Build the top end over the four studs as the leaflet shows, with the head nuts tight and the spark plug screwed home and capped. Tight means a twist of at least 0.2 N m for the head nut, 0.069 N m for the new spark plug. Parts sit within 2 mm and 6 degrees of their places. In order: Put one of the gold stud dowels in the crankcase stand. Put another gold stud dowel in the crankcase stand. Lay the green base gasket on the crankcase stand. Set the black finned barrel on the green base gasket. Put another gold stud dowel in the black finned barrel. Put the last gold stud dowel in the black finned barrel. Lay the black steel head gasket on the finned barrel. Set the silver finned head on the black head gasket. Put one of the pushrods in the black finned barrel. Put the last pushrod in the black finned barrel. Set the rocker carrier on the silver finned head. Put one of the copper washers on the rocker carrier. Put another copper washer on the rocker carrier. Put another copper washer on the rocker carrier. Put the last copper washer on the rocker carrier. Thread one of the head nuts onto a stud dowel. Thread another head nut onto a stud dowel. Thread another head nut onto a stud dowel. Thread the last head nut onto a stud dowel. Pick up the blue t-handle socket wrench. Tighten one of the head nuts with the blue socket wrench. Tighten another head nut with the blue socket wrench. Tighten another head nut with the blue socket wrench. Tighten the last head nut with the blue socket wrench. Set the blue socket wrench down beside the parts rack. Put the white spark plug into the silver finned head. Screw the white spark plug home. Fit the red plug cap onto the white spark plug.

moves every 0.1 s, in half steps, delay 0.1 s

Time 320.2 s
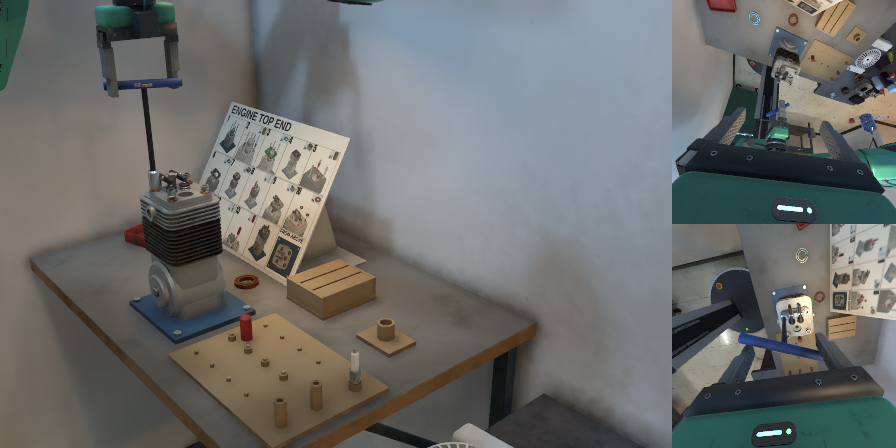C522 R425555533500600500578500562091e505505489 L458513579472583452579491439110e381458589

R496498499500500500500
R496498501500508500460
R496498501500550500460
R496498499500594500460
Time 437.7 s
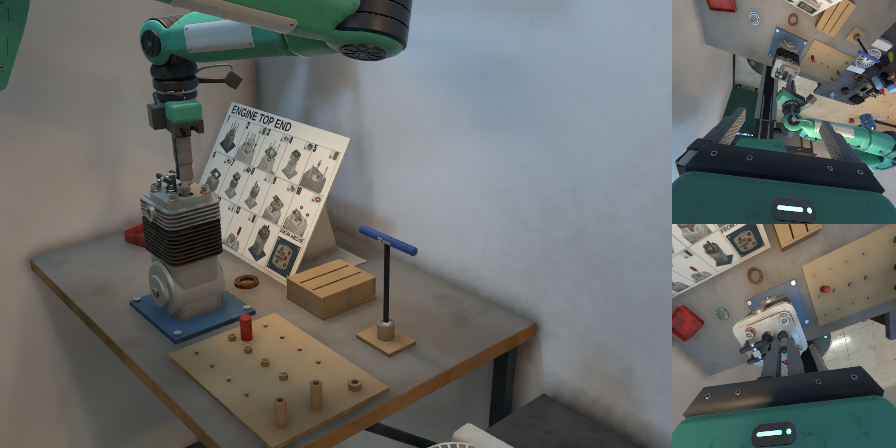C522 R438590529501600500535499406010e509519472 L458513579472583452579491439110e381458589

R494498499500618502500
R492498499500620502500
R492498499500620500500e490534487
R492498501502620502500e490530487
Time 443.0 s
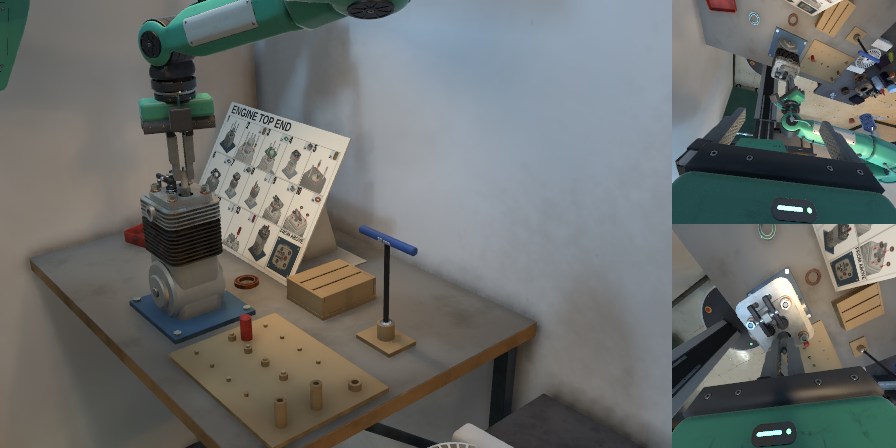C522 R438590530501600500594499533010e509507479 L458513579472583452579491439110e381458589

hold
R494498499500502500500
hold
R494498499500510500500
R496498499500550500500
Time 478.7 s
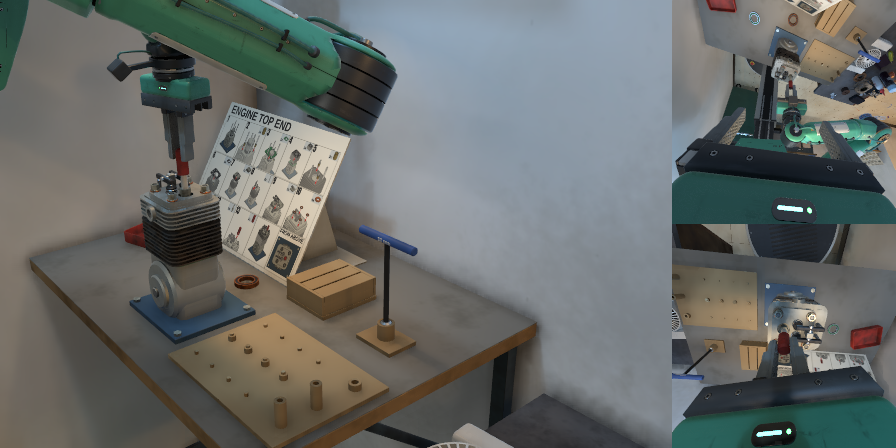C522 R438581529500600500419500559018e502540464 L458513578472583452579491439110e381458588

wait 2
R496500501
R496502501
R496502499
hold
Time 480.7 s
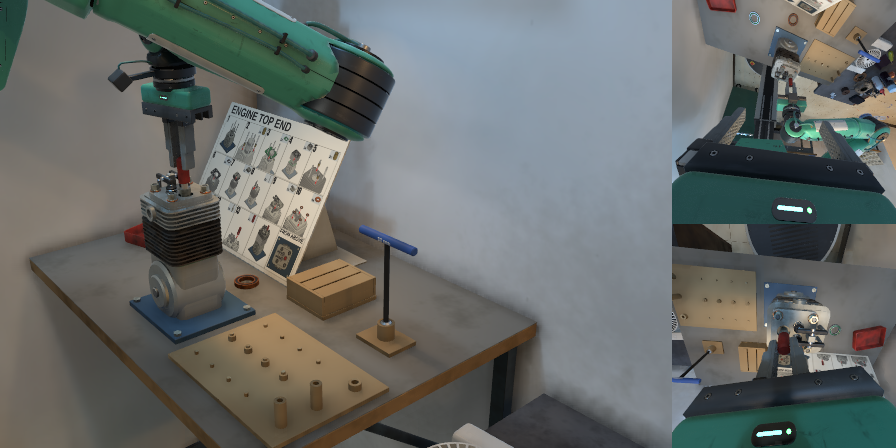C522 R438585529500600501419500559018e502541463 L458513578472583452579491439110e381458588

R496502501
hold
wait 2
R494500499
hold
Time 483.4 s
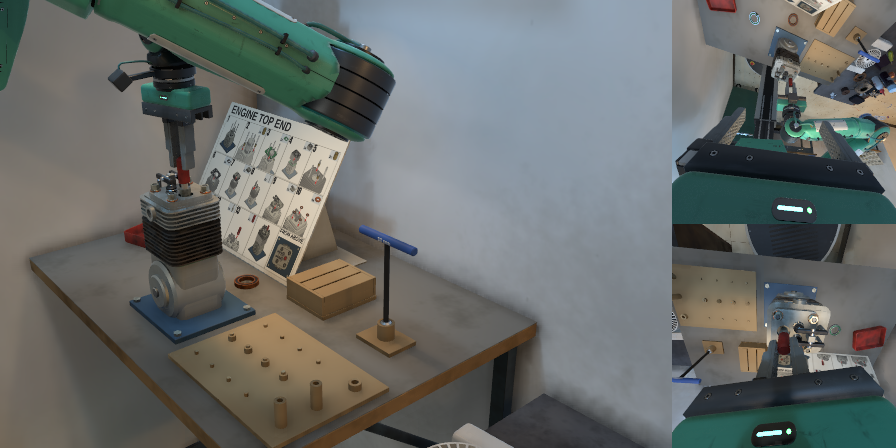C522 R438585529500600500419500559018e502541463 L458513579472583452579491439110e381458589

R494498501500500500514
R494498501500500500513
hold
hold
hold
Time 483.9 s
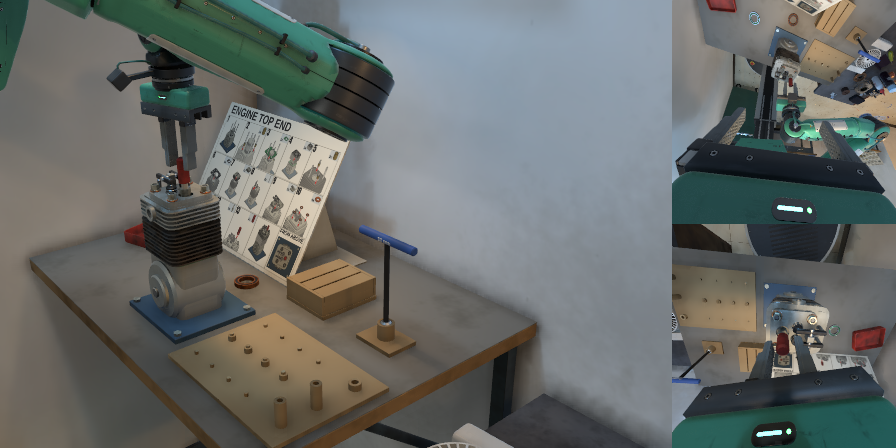C522 R438585529500600500419500559031e502541463 L458513579472583452579491439110e381458589

hold
R498490498
R496478499
R497458496
R499444490500500500530
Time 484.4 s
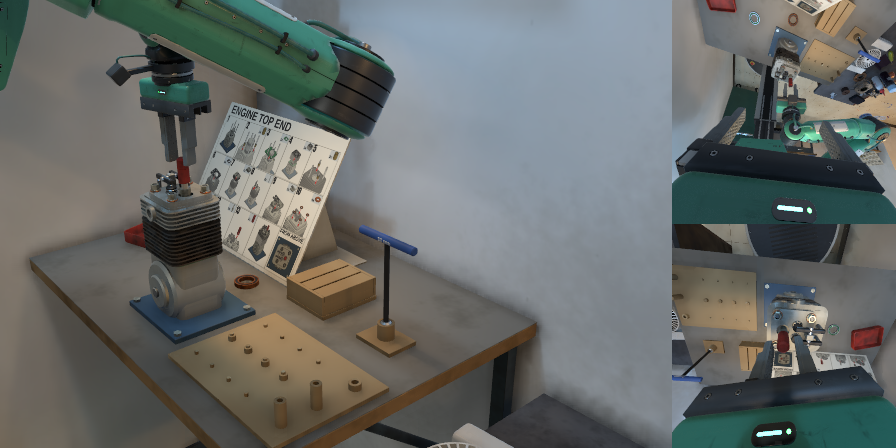C522 R438582529500600501419500559031e502541464 L458513578472583452579491439110e381458588

R504442473e526450496
R512450458e531440479
R517460447e527456460
R516472445
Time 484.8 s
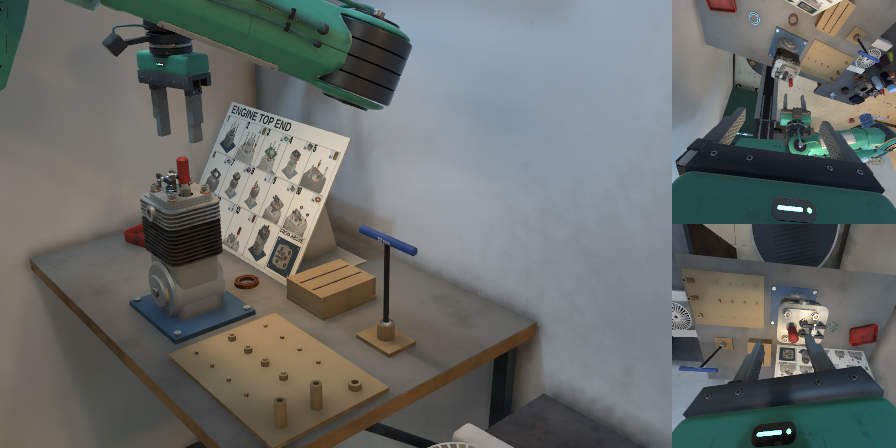C522 R440570522500600501419500559061e507532462 L458513579472583452579491439110e381458589

R512484458
R507490475
R501496490
R500498498
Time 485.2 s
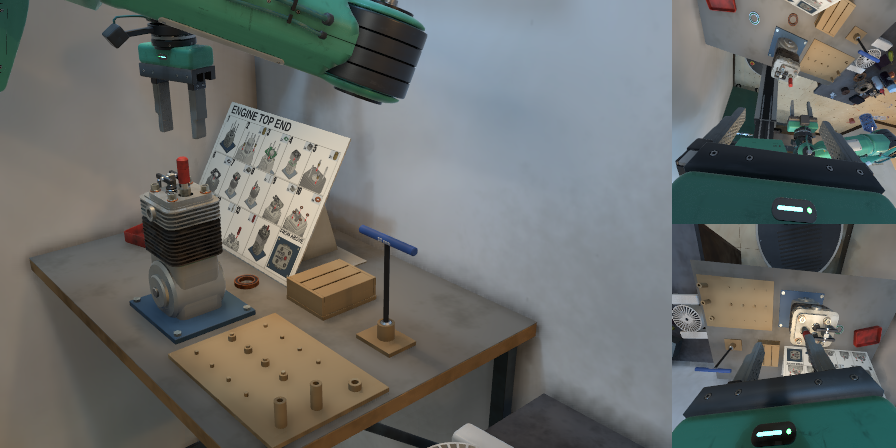C522 R443567514500600501419499559061e510528453 L458513578472583452579491439110e381458588

hold
hold
R496498499
hold
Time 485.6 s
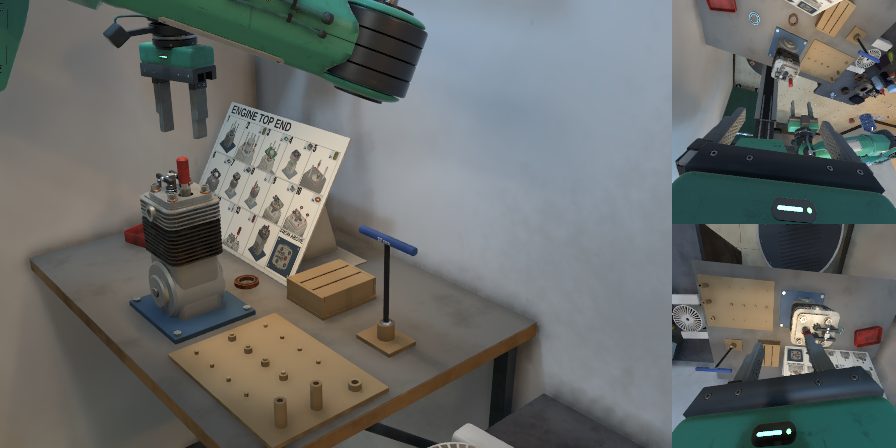C522 R443567515500600500419500559061e510528453 L458513579472583452579491439110e381458589

hold
hold
hold
hold
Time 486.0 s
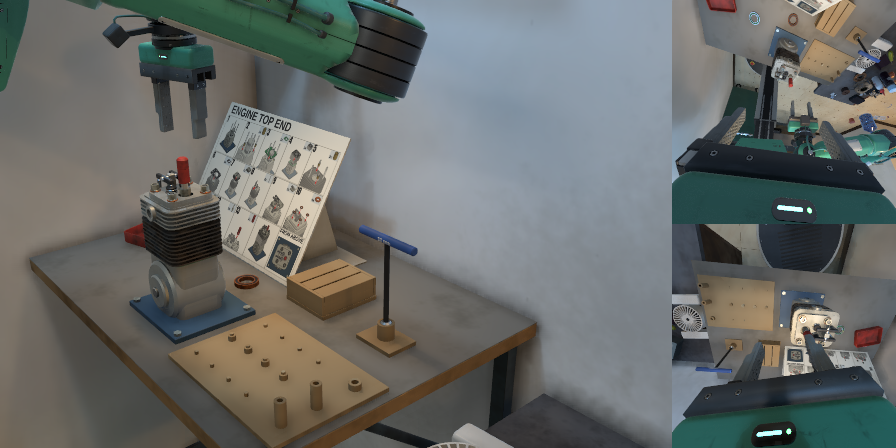C522 R443567514500600500419500559061e510528453 L458513579472583452579491439110e381458588

hold
hold
hold
hold
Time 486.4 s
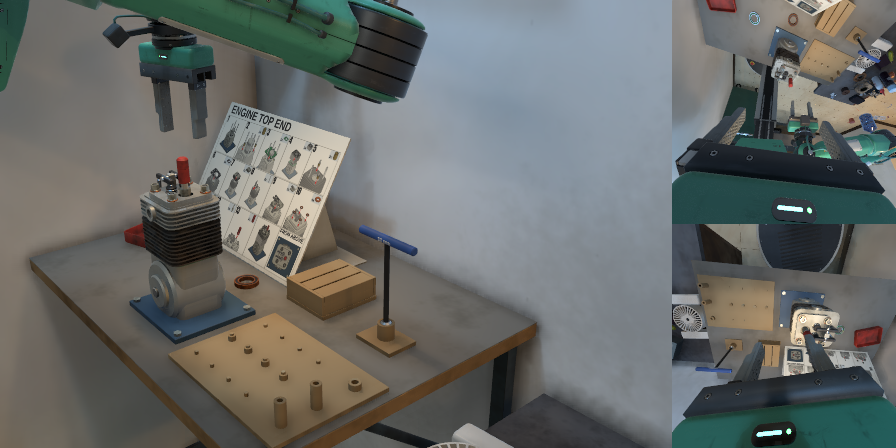C522 R443567514500600500419500559061e510528453 L458513579472583452579491439110e381458588

done
